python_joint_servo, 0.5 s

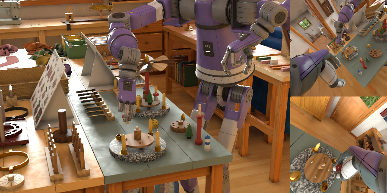R joints 99 17 -99 74 68 -53 17, 573 -2 143, -4 -25 -97, 70 69 -20, 16, tips 13 31 125, 24 59 125, 7 65 126, -10 43 56. L joints 106 99 -81 124 108 -60 -24, 360 327 327, 0 0 -100, -70 71 0, 44, tips 15 -17 124, 23 -76 125, 6 -76 126, -10 -40 66. Torso joints 481. Base. Camera 1581 1000 701, -70 -63 -32, -67 75 -2
right.servo_j([1.725, 0.299, -1.725, 1.283, 1.182, -0.931, 0.293])
right.gripper.move(0.016)
right.move_thumb(0.013, 0.031, 0.125)
right.move_index(0.024, 0.059, 0.125)
right.move_middle(0.007, 0.065, 0.126)
right.move_ring(-0.010, 0.043, 0.056)
left.servo_j([1.857, 1.735, -1.413, 2.166, 1.880, -1.048, -0.412])
left.gripper.move(0.044)
left.move_thumb(0.015, -0.017, 0.124)
left.move_index(0.023, -0.076, 0.125)
left.move_middle(0.006, -0.076, 0.126)
left.move_ring(-0.010, -0.040, 0.066)
torso.move(0.481)
base.move(0.000, 0.000, 0.000)

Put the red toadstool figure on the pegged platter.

right.servo_j([1.654, 0.195, -1.784, 1.087, 1.240, -0.868, 0.050])
right.gripper.move(0.001)
right.move_thumb(0.014, 0.043, 0.122)
right.move_index(0.023, 0.056, 0.124)
right.move_middle(0.007, 0.054, 0.122)
left.servo_j([1.855, 1.734, -1.415, 2.165, 1.879, -1.046, -0.412])
left.move_index(0.023, -0.076, 0.126)
left.move_ring(-0.010, -0.040, 0.065)
